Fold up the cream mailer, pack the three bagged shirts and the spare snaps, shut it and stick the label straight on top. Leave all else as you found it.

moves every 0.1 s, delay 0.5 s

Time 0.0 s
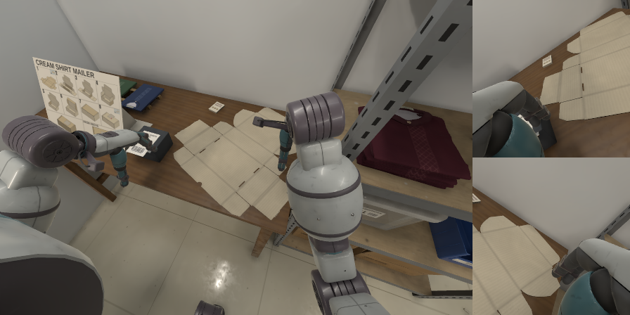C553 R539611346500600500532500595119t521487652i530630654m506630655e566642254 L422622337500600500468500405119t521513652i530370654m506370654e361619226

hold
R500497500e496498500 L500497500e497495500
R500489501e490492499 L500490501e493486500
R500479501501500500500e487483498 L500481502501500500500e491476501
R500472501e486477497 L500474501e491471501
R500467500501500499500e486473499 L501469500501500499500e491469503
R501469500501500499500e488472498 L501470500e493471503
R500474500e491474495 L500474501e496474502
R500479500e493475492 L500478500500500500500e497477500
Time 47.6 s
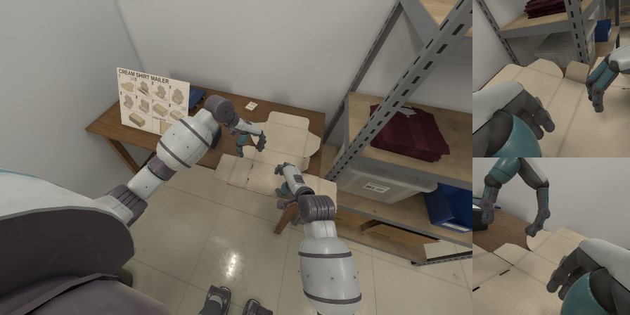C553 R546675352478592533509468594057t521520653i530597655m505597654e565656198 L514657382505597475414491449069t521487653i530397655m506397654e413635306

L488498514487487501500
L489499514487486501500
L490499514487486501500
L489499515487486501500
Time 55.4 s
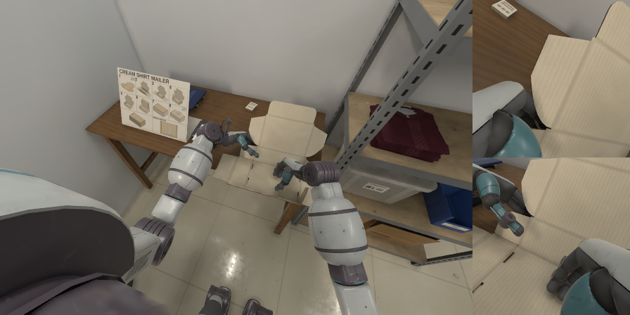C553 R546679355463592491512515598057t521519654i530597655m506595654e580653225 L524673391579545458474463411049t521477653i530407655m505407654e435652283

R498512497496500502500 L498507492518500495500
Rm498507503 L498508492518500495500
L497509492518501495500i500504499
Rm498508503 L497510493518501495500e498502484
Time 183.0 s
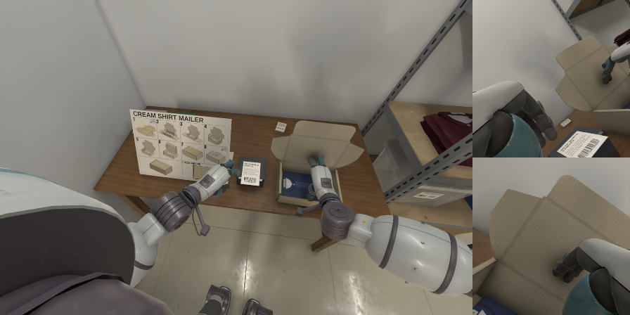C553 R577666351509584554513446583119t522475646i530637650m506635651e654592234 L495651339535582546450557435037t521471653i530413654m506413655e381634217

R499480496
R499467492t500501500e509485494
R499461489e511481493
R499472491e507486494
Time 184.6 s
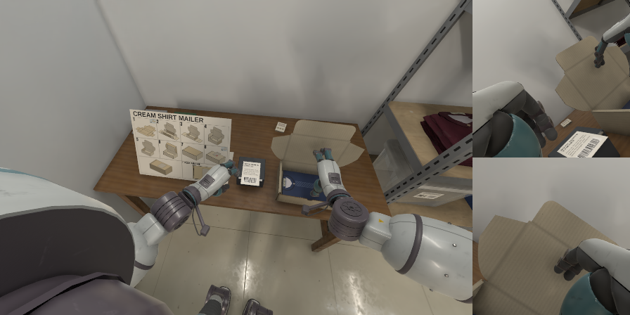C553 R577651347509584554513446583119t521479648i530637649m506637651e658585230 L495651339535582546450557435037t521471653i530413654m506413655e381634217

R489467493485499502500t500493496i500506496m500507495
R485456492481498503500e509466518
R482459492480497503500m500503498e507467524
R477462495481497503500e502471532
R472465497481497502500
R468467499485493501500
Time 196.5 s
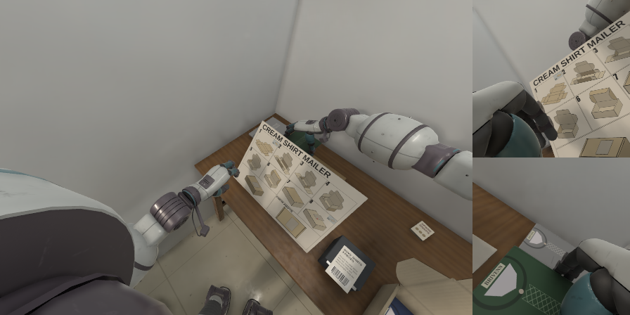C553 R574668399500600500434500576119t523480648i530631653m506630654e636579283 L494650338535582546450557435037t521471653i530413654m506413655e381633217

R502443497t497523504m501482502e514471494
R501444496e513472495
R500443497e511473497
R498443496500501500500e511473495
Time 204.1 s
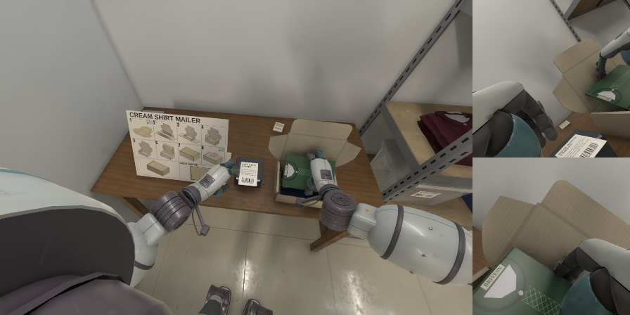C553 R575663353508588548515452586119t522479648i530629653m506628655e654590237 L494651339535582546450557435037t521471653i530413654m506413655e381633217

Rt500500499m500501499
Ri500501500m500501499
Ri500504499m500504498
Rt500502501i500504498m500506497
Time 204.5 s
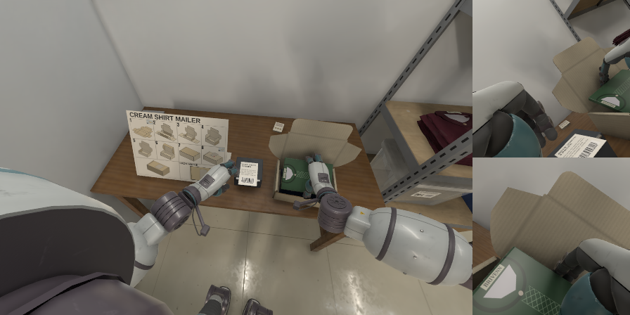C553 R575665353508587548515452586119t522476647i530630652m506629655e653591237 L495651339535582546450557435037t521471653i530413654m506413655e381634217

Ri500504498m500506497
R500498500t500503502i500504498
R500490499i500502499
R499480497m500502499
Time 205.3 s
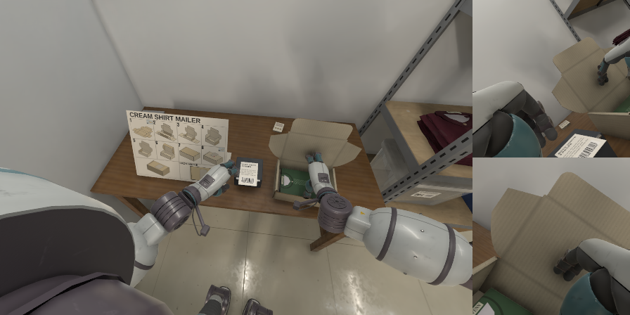C553 R575662353508588548515452586119t522479648i530636650m506637651e654591237 L495651339535582546450557435037t521471653i530413654m506413655e381633217

hold
hold
hold
hold
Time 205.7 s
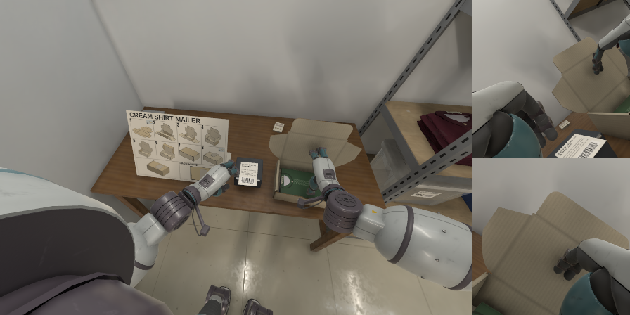C553 R574652349508587548515452586119t522479648i530636649m506638650e657585235 L495650339535582546450558435037t521471653i530413654m506413655e382634218

R495483497493499501500t500496498i500504498m500503498
R490467493486498502500t498493496i500507496m500506496
R485458493483498502500t497494496e507468520
R482463493482498503500e504470526
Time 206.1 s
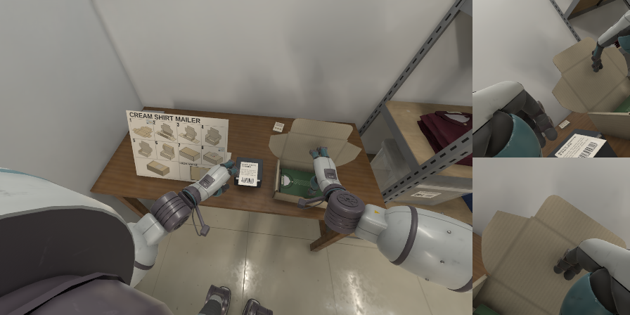C553 R574652349508588548515452586119t522479648i530636649m506638650e657585235 L494651339535582546450557435037t521471653i530413654m506413655e381633217

R478464495482497503500t501499499
R474466496483495502500
R471467498488490501500t502500500
R469469499493485500500
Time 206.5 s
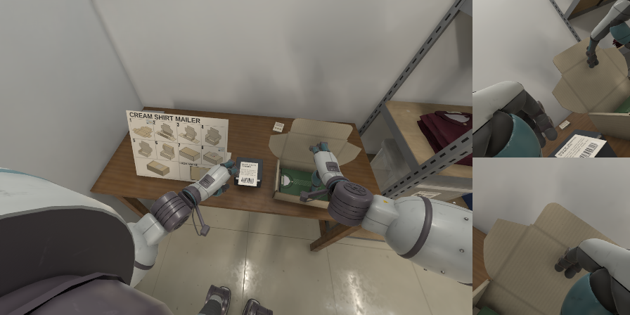C553 R571642347505594534514465593119t520473645i530642646m506643647e659578239 L495651339535582546450558435037t521471653i530413654m506413655e381634218

R467471499496483500500e497480522
R466472500498482500500e496480523
R466473501498482500500
R466475501497482500500
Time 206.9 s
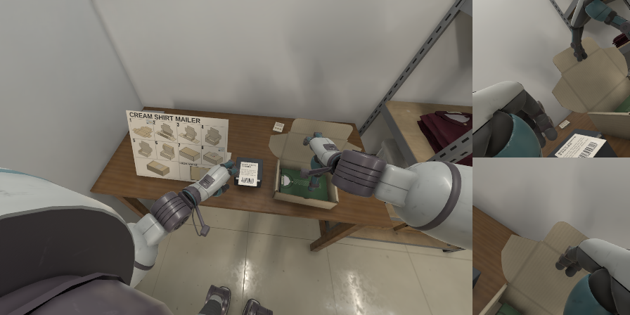C553 R559627343501599513505487599119t521473644i530643646m506644646e658569250 L495651339535582546450557435037t521471653i530413654m506413655e382634217

R465474501497482500500
R468476500497483500500
R479484500498489501500
hold
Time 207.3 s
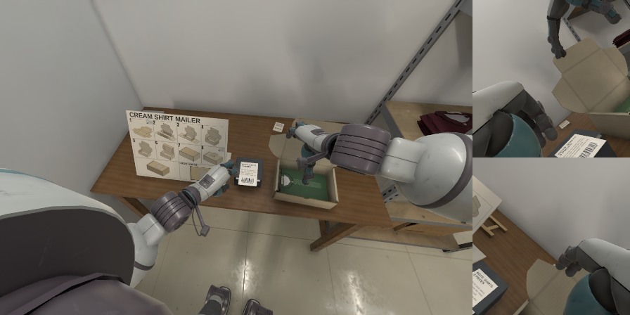C553 R545616343499600510480490597119t521473644i530643646m506644646e656561260 L494650338535582546450557435037t521471653i530413654m506413655e381633217

hold
R501500499
hold
hold
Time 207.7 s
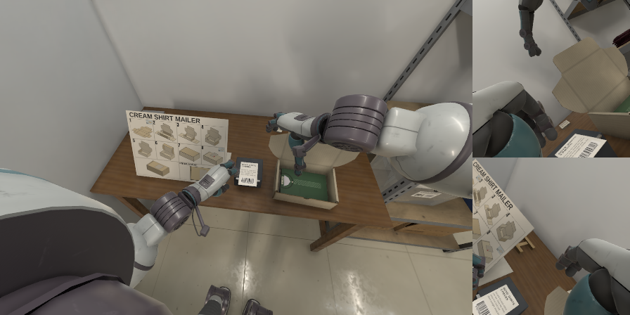C553 R535608343498600506462493592119t521473644i530643646m506644646e653555269 L495650338535582546450557435037t521471653i530413654m506413655e382633217

B501501502
B503502510
R500500501 B507504521
B512507533
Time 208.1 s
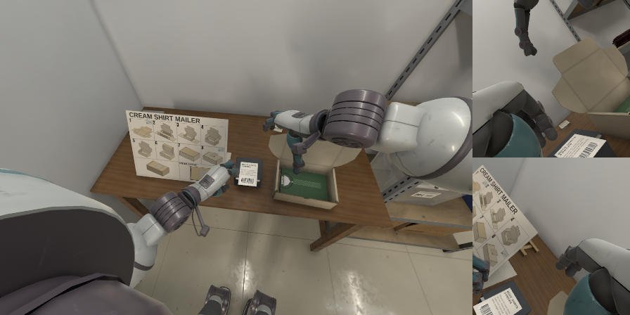C553 R534608343497600506461493592119t521473644i530643646m506644646e653556269 L494650339535582546450557435037t521471653i530413654m506413655e381633217

B516510543
B519513553
B521515561
B523517569
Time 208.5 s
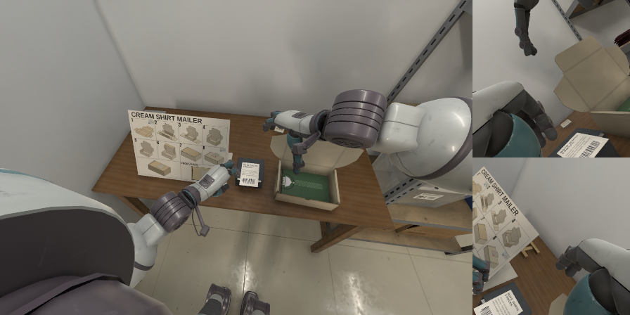C553 R534608343497600506461493592119t521473644i530643646m506644646e653556267 L494650339535582546450558435037t521471653i530413654m506413655e381633219

B525518575
B527519580
B528520582
B529521584
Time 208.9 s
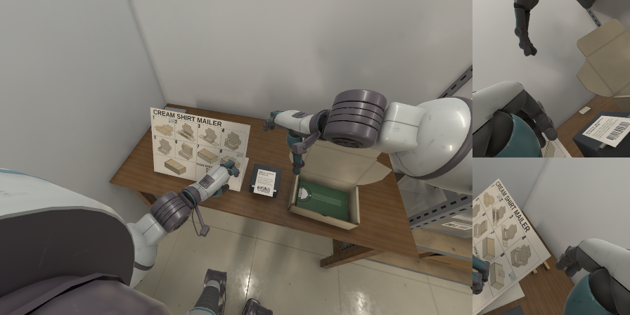C553 R534608343497600506461493592119t521473644i530643646m506644646e652556269 L494650338535582546450557435037t521471653i530413654m506413655e381633217

B529521584
B528520583
B527519579
B525518574
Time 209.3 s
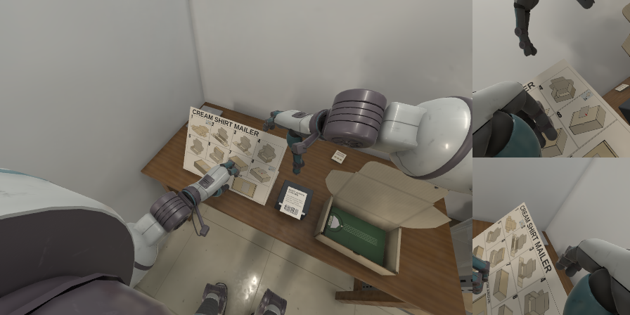C553 R534608343497600506461493592119t521473644i530643646m506644646e654556262 L494650338535582546450557435037t521471653i530413654m506413655e381633219

B523516567
B520514560
B518512551
B515510542
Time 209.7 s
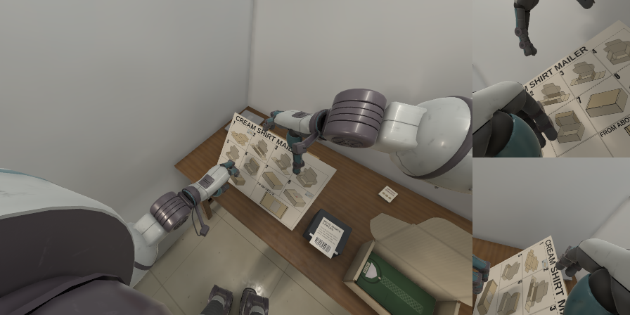C553 R534608343497600506461494592119t521473644i530643646m506644646e653556268 L494650338535582545450557435037t521471653i530413654m506413655e381633217

B511507531
B507504520
hold
R501499498501500500500
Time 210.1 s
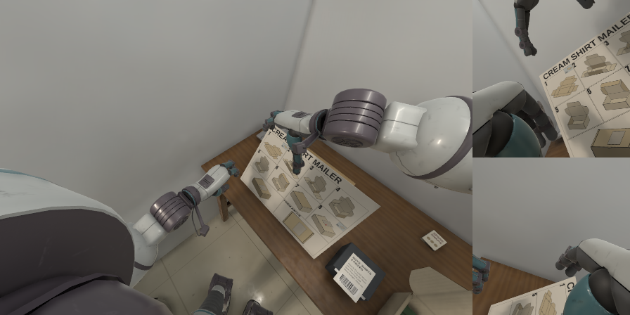C553 R534608343497600506461494592119t521473644i530643646m506644646e654555265 L494650338535582546450557435037t521471653i530413654m506413655e381633218

hold
hold
hold
hold
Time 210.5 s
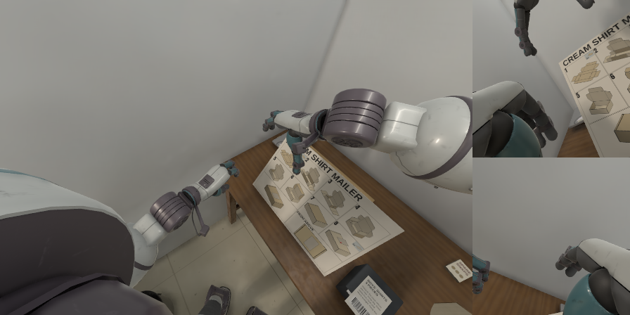C553 R534608343497600506461494592119t521473644i530643646m506644646e653555269 L494650338535582546450557435037t521471653i530413654m506413655e381633217

R512501520499498500500
R524501538499497499500
R531500549499496500500e502490500
R530500548499496500500e500489502
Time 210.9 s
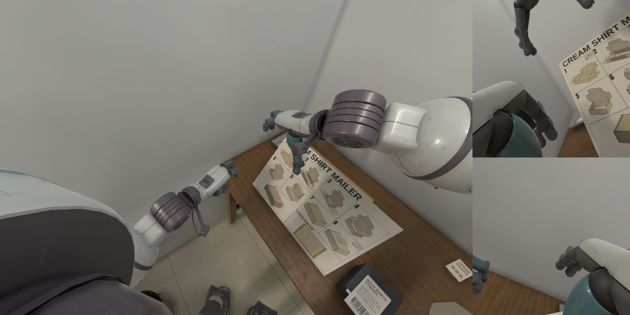C553 R534608343497600507461493592119t521473644i530643646m506644646e653556269 L494650339535582546450557435037t521471653i530413654m506413655e381633217

R531498547499496500500e499490504
R530497546500496499500e497492507
R530500546500497499500e495495510
R530500547500497500500
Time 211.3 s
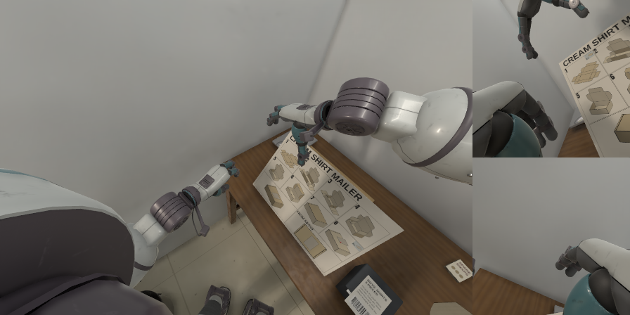C553 R542608355498600505458495590119t521473644i530643646m506644646e653553269 L494650338535582546450557435037t521471653i530413654m506413655e381633217

R531500547499496500500
R531502546499496499500
R529505546500496499500e488501519
R528510546500497499500e486504521
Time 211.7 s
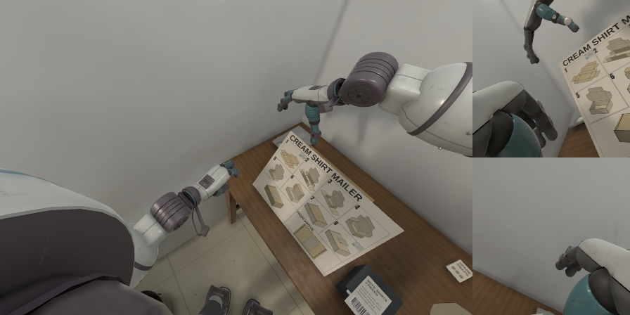C553 R556608377499600503452497588119t521473644i530643646m506644646e652550272 L494650339535582546450558435037t521471653i530413654m506413655e381633217

R526520543500497499500e483510521
R524529538500496499500e482516520
R519539530500497499500e483520517
R513549521500498499500e484525514
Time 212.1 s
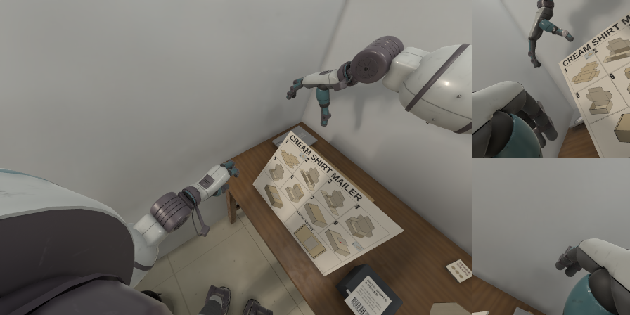C553 R566608393499600501447498585119t521473644i530643646m506644646e647550278 L494650338535582546450557435037t521471653i530413654m506413655e381633217

R506556513500499499500e486528509
R503556508e488527506
R500558503e489528503
R499556501e489528502
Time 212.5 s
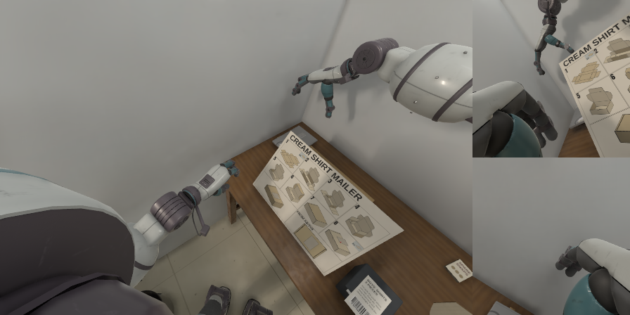C553 R577622410499600499443500582119t521473644i530643646m506644646e640556287 L494651338535582546450557435037t521471653i530413654m506413655e381633217

R498554501e487527502
R498551501e487525503
R498533500e491516502
R499512500
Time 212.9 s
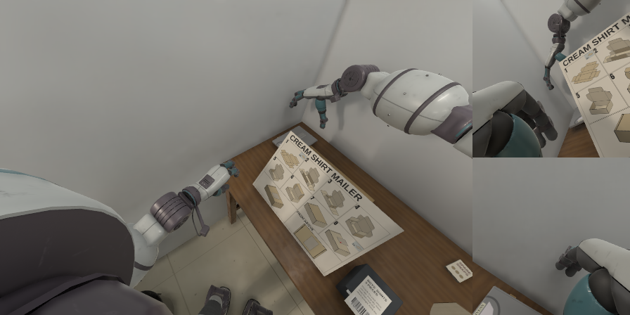C553 R578642413500600499442501581119t521473644i530643646m506644646e634567290 L494650338535582546450557435037t521471653i530413654m506413655e381633217

hold
hold
hold
hold
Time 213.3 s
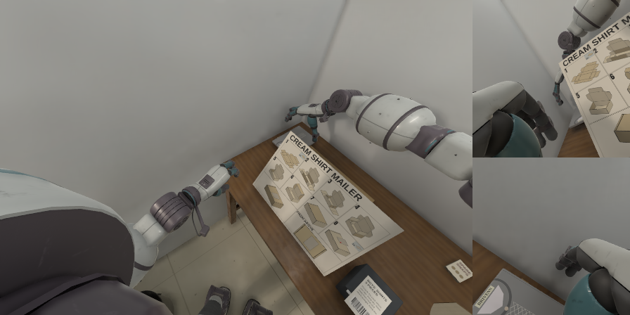C553 R577662413500600499442501582119t521473644i530643646m506644646e629577291 L494650338535582546450557435037t521471653i530413654m506413655e381633217

R501499501
hold
hold
hold
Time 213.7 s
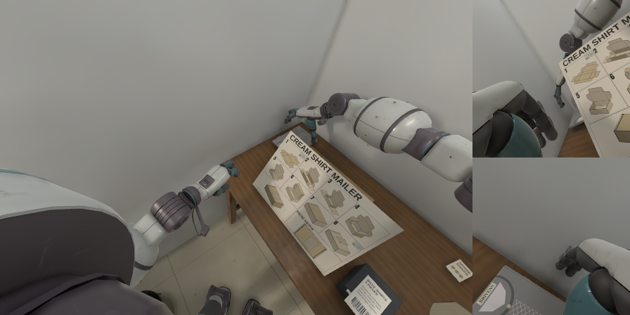C553 R577662414500600500442500582119t521473644i530643646m506644646e629577291 L494650339535582546450557435037t521471653i530413654m506413655e381633217

R498521501
R496542503500499500500
R495549502
R499533503e487516504
R501518501
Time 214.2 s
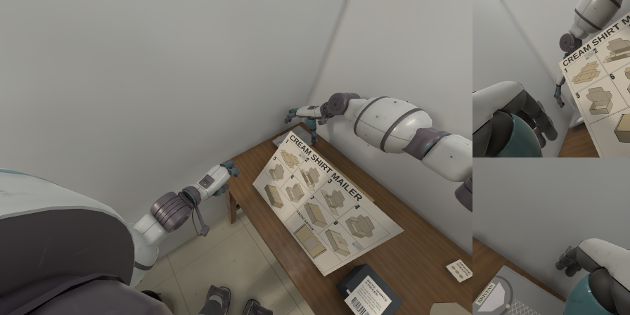C553 R577661414500600500442500582119t521473644i530643646m506644646e629577291 L494650339535582546450557435037t521471653i530413654m506413655e381633217

R500512499
hold
hold
hold
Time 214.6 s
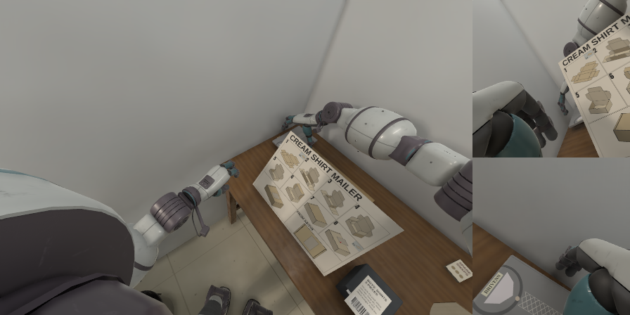C553 R576676415500600499441501581119t521473644i530643645m506644646e623585293 L494650338535582546450557435037t521471653i530413654m506413655e381633217

Rt500502501i500497502m500498501
Rt500505503i500494504m500495504
Ri500494504
R500500500i500493504m500495503
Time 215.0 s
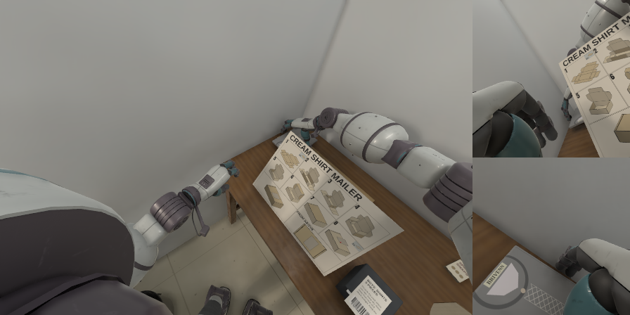C553 R576680415500600500441500581119t521473644i530643645m506644646e622587294 L494650339535582546450557435037t521471653i530413654m506413655e381633217

Ri500493504m500494503
Ri500494503m500494503
Rt500503502i500499500m500495503
Rt500499499m500495502
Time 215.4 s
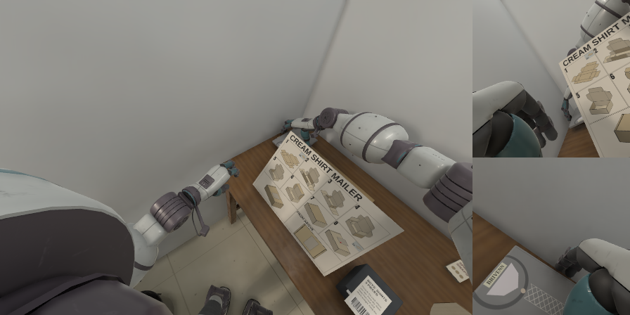C553 R576680415500600500441500581119t521476646i530639648m506641649e622587293 L494650338535582546450557435037t521471653i530413654m506413655e381633217

Rm500495501
Rt500502501i500499500m499500500
Rt500515505i499492503m500497500
Rt500528507i499484505m500493501
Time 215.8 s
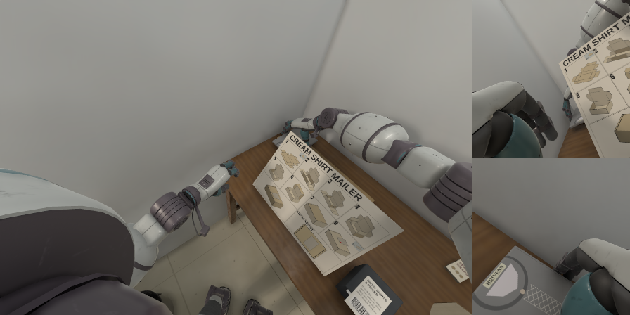C553 R576680415500600500441500581119t521477647i530633652m506634653e622587293 L494650339535582546450557435037t521471653i530413654m506413655e381633217

R500499500t500534506i499477505m500487501
R500494500t500531505m500485501
R500486500
R501474500
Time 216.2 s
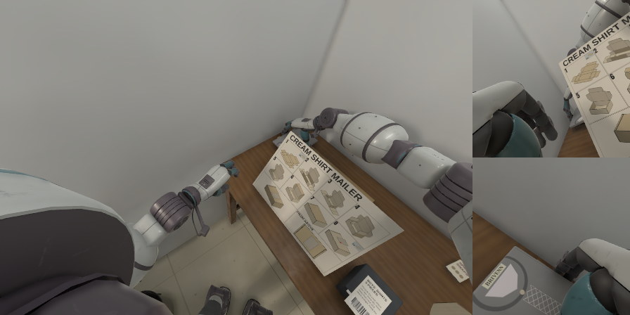C553 R576680415500600500441500581119t521478647i530633651m506631654e622587293 L494650338535582546450557435037t521471653i530413654m506413655e381633217

R501467500
R501476500
hold
Rt498529504i500475506
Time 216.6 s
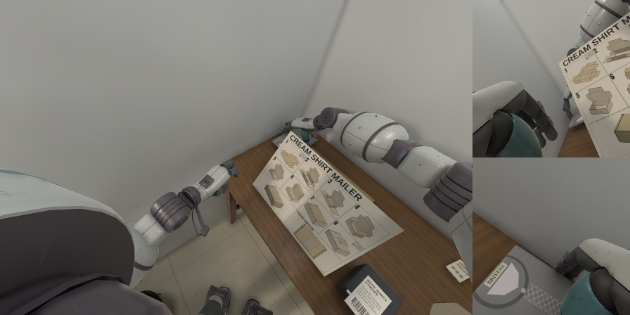C553 R576678415501600500441501581119t521482649i530633652m506632654e623585293 L494650338535582546450557435037t521471653i530413654m506413655e381633217

R500499501
hold
Rm501483502
hold
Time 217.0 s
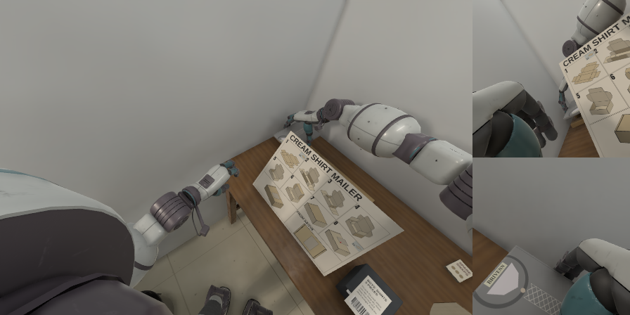C553 R577668415501600500441500581119t522483650i530634651m506632653e626581293 L494650339535582546450558435037t521471653i530413654m506413655e381633217

R499500499e501497500
Re501497500
Rt497527503i499473506
hold
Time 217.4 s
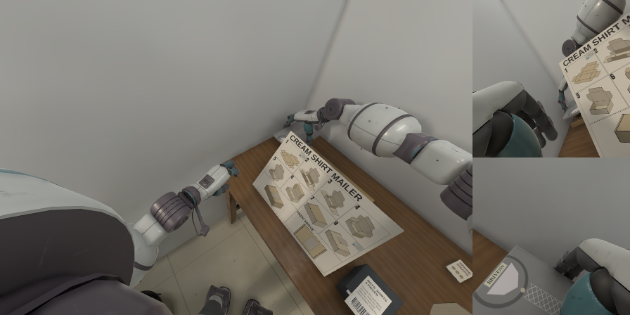C553 R577668415500600500441500581119t522484651i530635651m506633653e626581292 L494650338535582546450557435037t521471653i530413654m506413655e381633217

hold
R501478499
R501457498e516477496
R502442498e518469495
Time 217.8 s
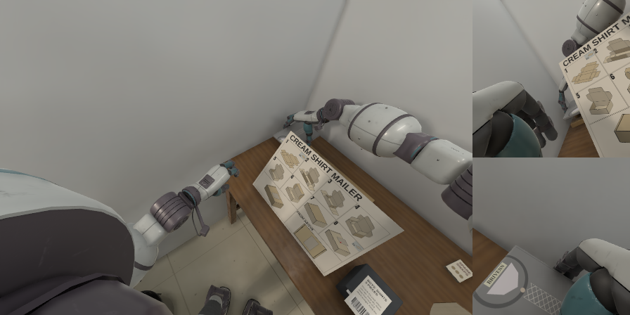C553 R576669415500600500441500581119t521484651i531635651m506634653e626581292 L494650339535582546450557435037t521471653i530413654m506413655e381633217

R501446496e515471496
R500446497t498526503m500482502e513473497
R500445498e512473497
R499446497500501501500e512474496
R497446494e512474494
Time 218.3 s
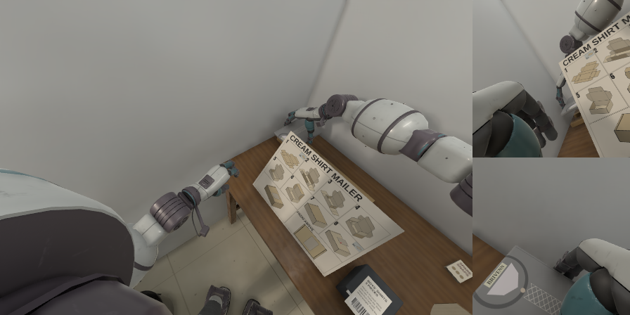C553 R577655414501600500441500581119t521484651i531635651m506634653e631573291 L494650339535582546450558435037t521471653i530413654m506413655e381633217

R492449486500502501500e514475491
R488453478500503501500e516476486
R482461470500504501500t498525503i499472506m500481502e517479483
R478468464501504501500e517482481
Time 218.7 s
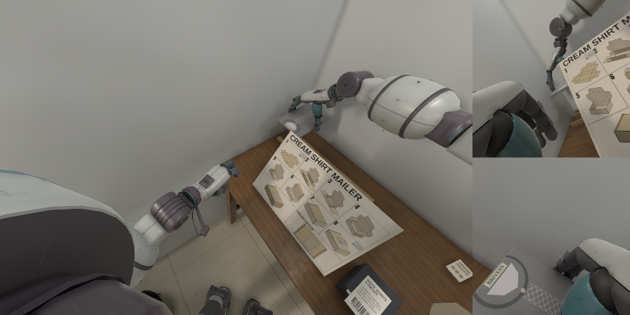C553 R577636413501600500442500581119t521484651i531635651m506634653e637562289 L494650338535582546450557435037t521471653i530413654m506413655e381633217

R475479459500503500500
R473488455500503501500
R471495454500503501500
R471499454501503501500e510499484
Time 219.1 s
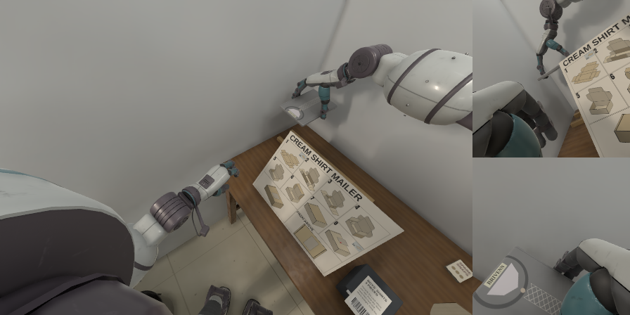C553 R572614405499600502445498584119t521484651i531634651m506634653e643552284 L494650339535582546450558435037t521471653i530413654m506413655e381633217

R470499456500503501500e508499487
R469498457500503501500t498524503m501481503e506501490
R469499457500504501500e504503493
R470501457500504501500e503505495
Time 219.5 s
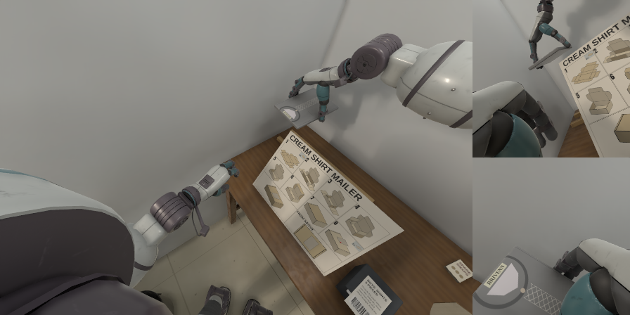C553 R561608387499600503450497586119t521484650i531634651m506633653e649550276 L494650338535582546450557435037t521471653i530413654m506413655e381633217

R470500456500503500500e501506497
R470499456500503500500e499507499
R470499456501503500500e498507501
R472501458500503501500e497508504
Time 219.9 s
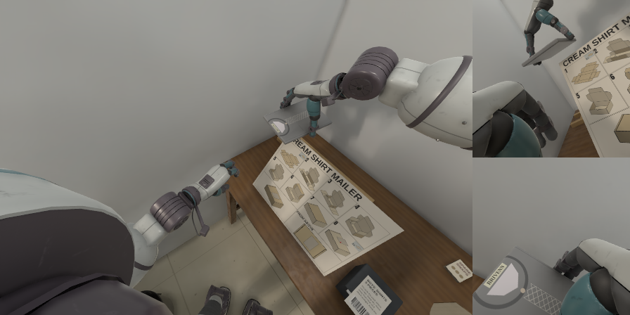C553 R549607369498600505454495589119t521484650i531634651m507633654e652550271 L494650338535582546450557435037t521471653i530413654m506413655e381633217

R482501472e498505504
hold
Rt498523503i498472506m500481502
R501500501500500500500
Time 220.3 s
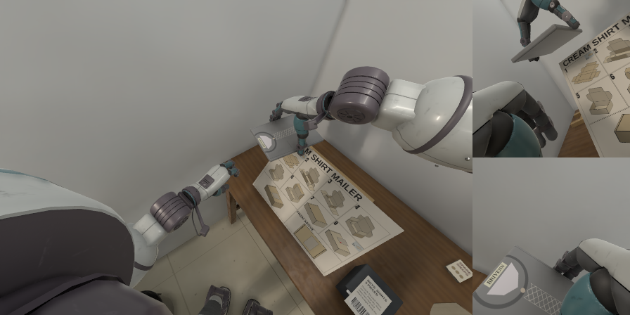C553 R538607353498600506459494591119t521483650i531634651m507633654e652553270 L495650339535582546450558435037t521471653i530413654m506413655e381633217

R500500500500500500500
hold
hold
hold
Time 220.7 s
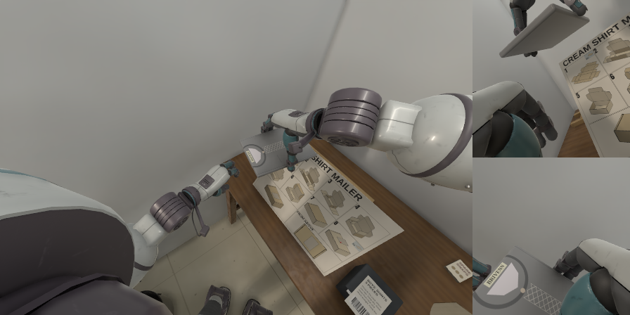C553 R532607343497600506461493592119t521483650i531634651m507633654e652554271 L494650339535582546450558435037t521471653i530413654m506413655e381633217

R500500501
hold
R500500501
hold
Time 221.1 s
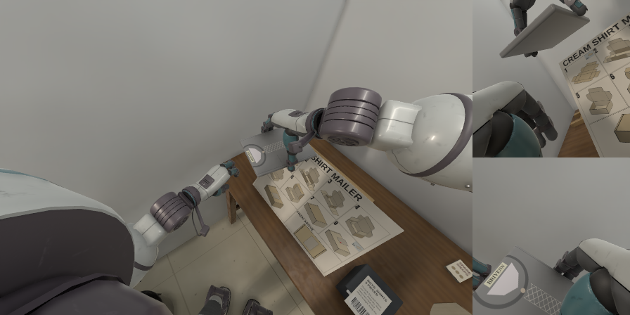C553 R532607343497600506461493592119t521483650i530634651m506633654e652554271 L494650338535582546450557435037t521471653i530413654m506413655e381633217

hold
hold
B499499497
B496498490
B492496479
